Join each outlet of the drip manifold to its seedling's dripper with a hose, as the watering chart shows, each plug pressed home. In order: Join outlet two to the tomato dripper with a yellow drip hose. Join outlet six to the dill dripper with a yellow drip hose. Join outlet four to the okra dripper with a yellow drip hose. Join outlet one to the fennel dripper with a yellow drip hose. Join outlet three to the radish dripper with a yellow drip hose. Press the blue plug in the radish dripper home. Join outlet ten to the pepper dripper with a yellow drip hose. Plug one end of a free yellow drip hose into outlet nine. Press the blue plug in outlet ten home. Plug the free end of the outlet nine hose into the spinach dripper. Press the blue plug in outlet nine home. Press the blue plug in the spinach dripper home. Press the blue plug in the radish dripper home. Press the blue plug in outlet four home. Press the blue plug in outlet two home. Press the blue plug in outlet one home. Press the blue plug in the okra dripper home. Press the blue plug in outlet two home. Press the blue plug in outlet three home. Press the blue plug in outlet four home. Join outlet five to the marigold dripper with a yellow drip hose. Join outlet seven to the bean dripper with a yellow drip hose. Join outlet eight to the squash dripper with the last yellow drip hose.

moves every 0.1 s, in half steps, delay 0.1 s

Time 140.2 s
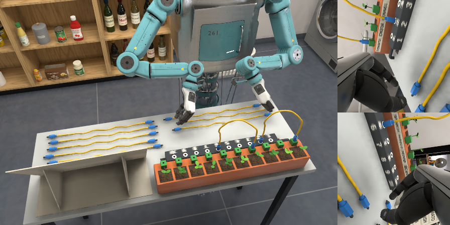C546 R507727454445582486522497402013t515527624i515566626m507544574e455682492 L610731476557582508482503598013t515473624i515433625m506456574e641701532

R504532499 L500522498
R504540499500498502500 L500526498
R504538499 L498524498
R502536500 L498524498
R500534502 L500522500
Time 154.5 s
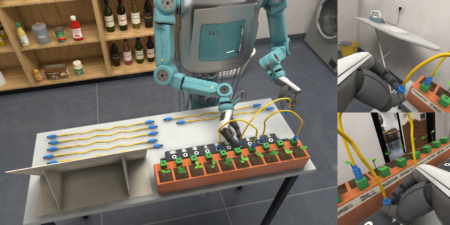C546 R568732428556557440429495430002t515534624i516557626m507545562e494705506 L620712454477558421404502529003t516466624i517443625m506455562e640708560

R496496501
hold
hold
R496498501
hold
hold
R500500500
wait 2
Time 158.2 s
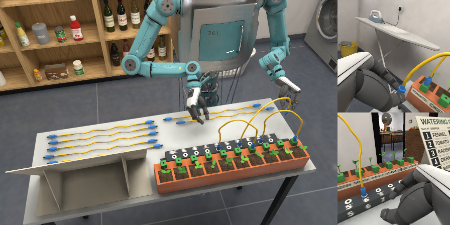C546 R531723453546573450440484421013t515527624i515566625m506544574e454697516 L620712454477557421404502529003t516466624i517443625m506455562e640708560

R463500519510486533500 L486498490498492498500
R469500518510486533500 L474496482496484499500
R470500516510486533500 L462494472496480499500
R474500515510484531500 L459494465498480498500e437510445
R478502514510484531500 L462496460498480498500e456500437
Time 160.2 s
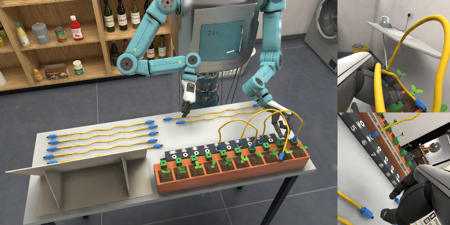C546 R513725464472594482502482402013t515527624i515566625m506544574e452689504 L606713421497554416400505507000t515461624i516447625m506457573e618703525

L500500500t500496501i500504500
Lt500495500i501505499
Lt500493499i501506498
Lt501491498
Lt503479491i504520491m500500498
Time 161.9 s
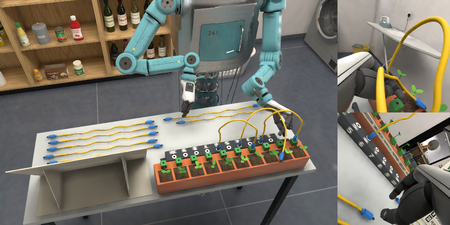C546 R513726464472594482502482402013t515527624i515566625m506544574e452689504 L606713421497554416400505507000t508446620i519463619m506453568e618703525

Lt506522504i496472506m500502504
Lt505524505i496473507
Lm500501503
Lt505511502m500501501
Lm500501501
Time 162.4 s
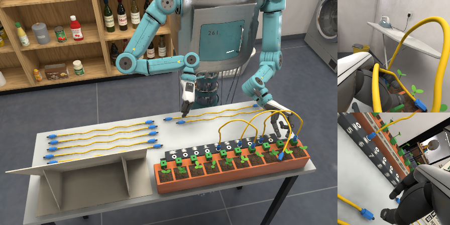C546 R513726464472594482502482402013t515527624i515566625m506544574e452689504 L606713421497554416400505507009t514471625i515436626m506456573e618703525

Lt502501500m500501501
hold
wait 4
L500500500498500500500
L502502498494500501500
L503504493488502502500
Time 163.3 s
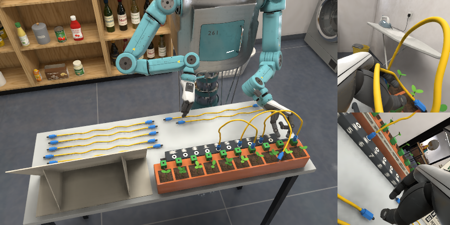C546 R513726464472594482502482402013t515527624i515566625m506544574e452689504 L606713421496553415400505507010t515471624i515436626m506457574e618703525

L504504489485504505500
L504504489483504505500
L504506489483502505500
L502506489485502505500
L502504491488502502500
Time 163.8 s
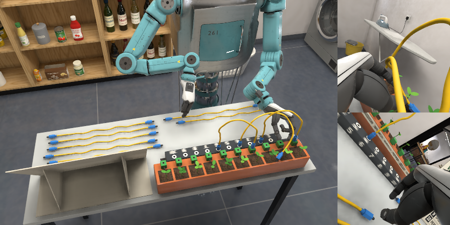C546 R513726464472594482502482402013t515527624i515566625m506544574e452689504 L607713418492541409400502509010t515471624i515436626m506457574e619704527

L501502494492502501500
L500502498
hold
hold
Li499499499
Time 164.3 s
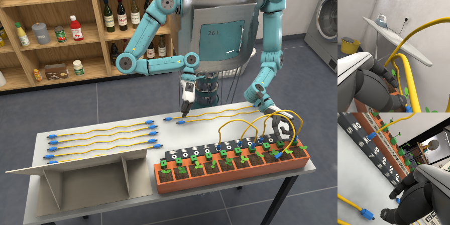C546 R513726464472594482502482402013t515527624i515566625m506544574e452689504 L607714417491536407401501510010t515471624i515436626m506457574e620704527

hold
L500502498500498500500
L499506496500494500500
L499508494502490500500
L499510494502486500500i500500501
L500508492502486500500
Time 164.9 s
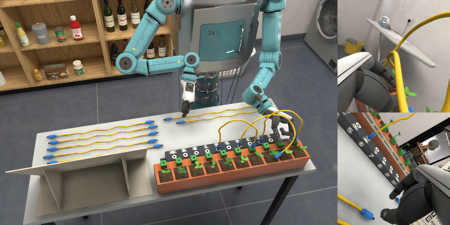C546 R513726464472594482502482402013t515527624i515566625m506544574e452689504 L607716416499537407400501502010t515471624i515435625m506457574e616703525

L500504490500490500500e488488478
L502502489500492500500e494486479
L502504489502492500500e492486479
L500502488502492500500e492486477
L500500488500494500500e494488479
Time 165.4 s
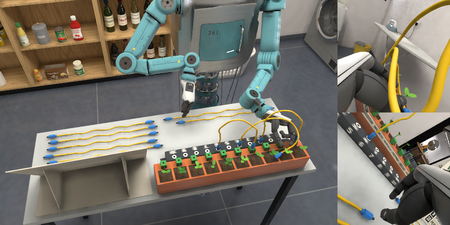C546 R513726464472594482502482402013t515527624i515566625m506544574e452689504 L608716413506537407400502495010t515471624i515435626m506457574e613699519

L500498492500496500500e498492488
hold
L500500500
Li500499499
hold
L500500502
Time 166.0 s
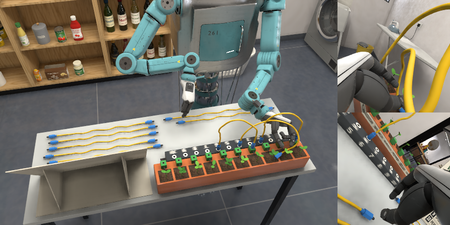C546 R513726464472594482502482402013t515527624i515566625m506544574e452689504 L608716412507537408400502493010t515471624i515435625m506457574e612698518

L500500510
L499498518
L499498527i499500501
L496500533
L497500537i500500501
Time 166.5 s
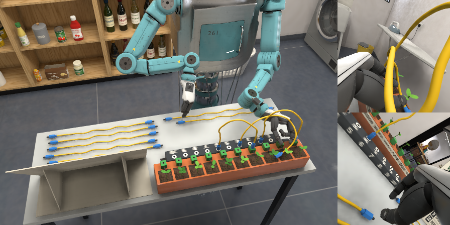C546 R513726464472594482502482402013t515527624i515566625m506544574e452689504 L608716417507537408400501493010t515471624i515435625m506457574e614702522

L497500539
L498500541502502500500
L500498541502504502500
L499500539504504501500e522512530
L501500536504504499500
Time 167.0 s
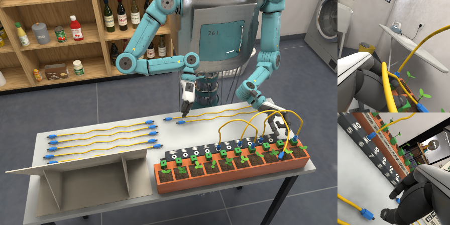C546 R513726464472594482502482402013t515527624i515566625m506544574e452689504 L607715429505539408400501495010t515471624i515435626m506457574e618706531

L500502531504506499500
L500502522
L500502512
L501500504500500500500
hold
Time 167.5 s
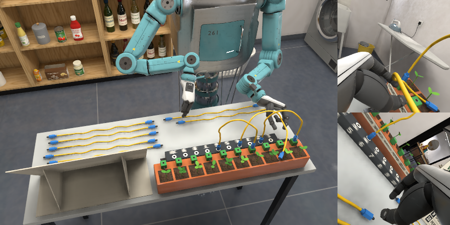C546 R513726464472594482502482402013t515527624i515566625m506544574e452689504 L607716434502541409400501498010t515471624i515435626m506457574e621707536

hold
L502512500
L504524501
L507536505
L508542511
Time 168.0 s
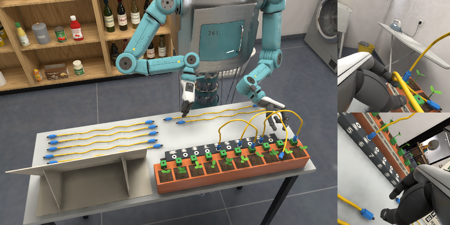C546 R513726464472594482502482402013t515527624i515566625m506544574e452689504 L608719434502541409400501498010t515471624i515435626m506457574e621708537

L512544522
L519542535
L525528548e532506543
L529510556e539504548
L527500558e538502552
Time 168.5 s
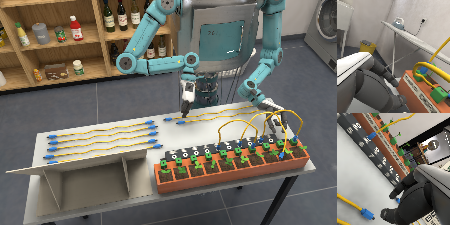C546 R513726464472594482502482402013t515527624i515566625m506544574e452689504 L613729443502541409400501498010t515471624i515435626m506457574e628710547

L526498560e537500554
L526494562502502498500
L525488558503504495500
L521480545510510488500
L516476532515516481500
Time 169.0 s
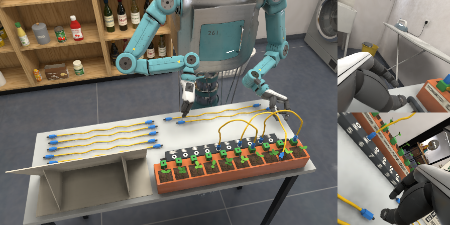C546 R513726464472594482502482402013t515527624i515566625m506544574e452689504 L620727459501543410400504501010t515471624i515435626m506457574e638708560

L512476520518518476500
L507476515518518476500
L504476509518520476500e540480499
L505478507518520476500e542478494
L505482505520520476500
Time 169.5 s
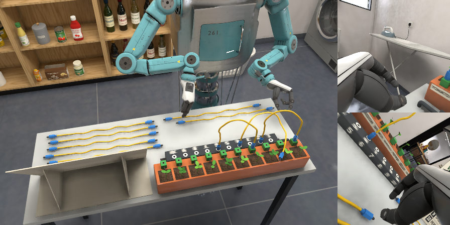C546 R513726464472594482502482402013t515527624i515566625m506544574e452689504 L622721464497558418405523520010t515471624i515435626m506457574e650703562

L502484502520520476500
L500486500518518476500
L500488498518518476500
L499490496518520476500
L501490496518520476500
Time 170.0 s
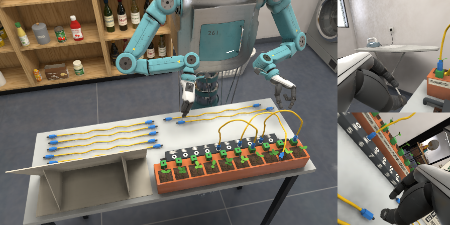C546 R513726464472594482502482402013t515527624i515566625m506544574e452689504 L623717465498573431419540544010t515471624i515435626m506457574e656699559

L500492498518520478500
L500492498520520478500e527478479
L499492496520520476500
L499490496518520476500
L499492496518520476500
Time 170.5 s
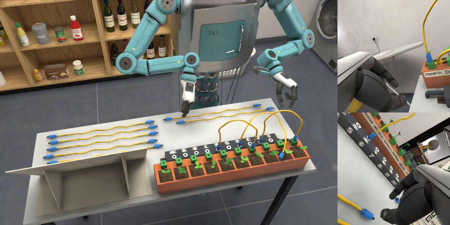C546 R513726464472594482502482402013t515527624i515566625m506544574e452689504 L623716465504583445439546565010t515471624i515435626m506457574e662694554

L499492496518518476500
L497494496520518478500
L497494496520520478500
L499494496518520476500
L499494496518520476500
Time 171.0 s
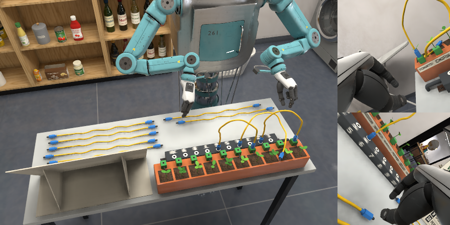C546 R513726464472594482502482402013t515527624i515566625m506544574e452689504 L623714464514589457460545580010t515471624i515435626m506457574e665690548

L499496496518520476500e511480473
L499496494518520478500
L499496494520518478500
L499496494520518476500
L499496494518520476500
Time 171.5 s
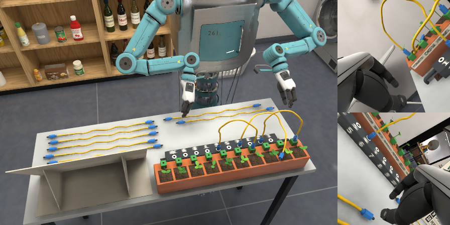C546 R513726464472594482502482402013t515527624i515566625m506544574e452689503 L623713463529591470488534593010t515471625i515435626m506457574e667685541

L499498494518520476500
L499498492520520476500
L496498491520520478500
L496498491518518478500
L499500492516518479500
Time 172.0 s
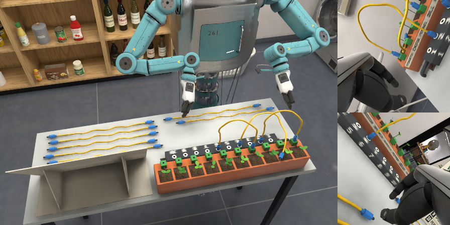C546 R513726464472594482502482402013t515527624i515566625m506544574e452689503 L623712462543588478509519598010t515471624i515435626m506457574e666682534

L500500492515516481500
L499500492513514483500
L499500494512512486500
L499500496508508490500
L500500498505504495500
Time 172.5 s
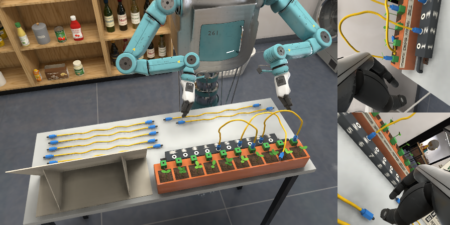C546 R513726464472594482502482402013t515527624i515566625m506544574e452689503 L623712460554582482525505597010t515471624i515435626m506457574e665680529

L500500498
hold
hold
L500496498500506500500e508488500
L499490496500514502500
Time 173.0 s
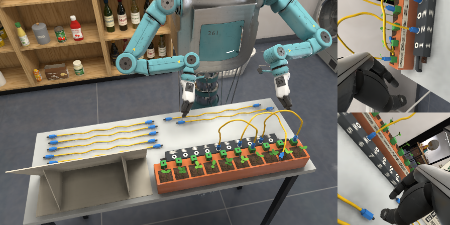C546 R513726464472594482502482402013t515527624i515566625m506544574e452689504 L623712459555582482527503596010t515471624i515435626m506457574e666679529

L499486494502518502500
L497484493502520502500
L494484489503524504500
L493486487503528504500
L495486485503532504500
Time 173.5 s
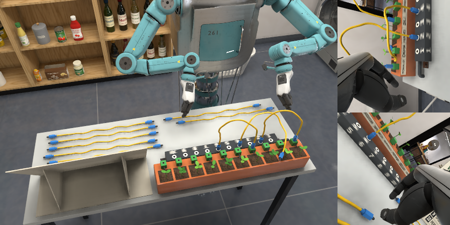C546 R513726464472594482502482402013t515527624i515566625m506544574e452689504 L622708457549583474544502590010t515471624i515435626m506457574e670674530

L494488481503534504500
L494490479503534504500
L492492477503534504500
L491494475505534503500
L491496473505536503500
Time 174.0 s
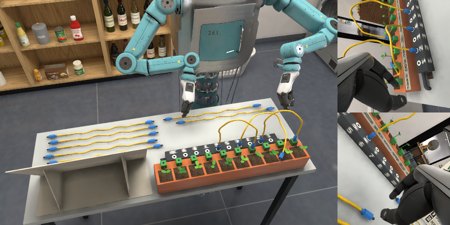C546 R513726464472594482502482402013t515527624i515566625m506544574e452689504 L619706450536585462572500569010t515471625i515435626m506457574e674667531

L492498471503536506500
L492500469503536506500
L492500469503534504500
L492502469503534504500
L490510469503534504500
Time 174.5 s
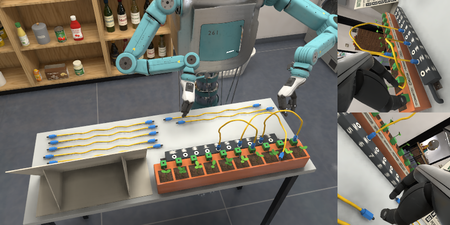C546 R513726464472594482502482402013t515527624i515566625m506544574e452689504 L616706442519588456591501543010t515471625i515435626m506457574e674663527

L488518470503534504500
L491528471503530504500
L492532471503526504500
L493534475500516502500
L496532476500508500500e482508481
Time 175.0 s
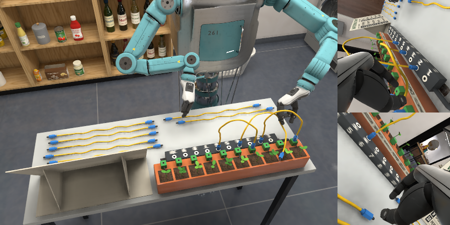C546 R513726464472594482502482402013t515527624i515566625m506544574e452689504 L613712435506589455598504520010t515471625i515435626m506457574e669665520

L501528482
L504522487
L503518493
L501514496
hold
